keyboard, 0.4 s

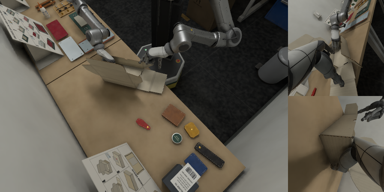R -282 829 528, -26 66 -70, 95 5 -30, 30, tips 15 27 134, 24 73 136, 7 73 135, -11 74 131. L -4 754 536, -28 95 -16, 96 27 -11, 72, tips 9 10 133, 16 -110 135, 7 -47 80, -11 -43 71. Base. Camera 1654, -5 91 40, 100 5 0

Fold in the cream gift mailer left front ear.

L> d12 f5 w42 i11 q3 j8
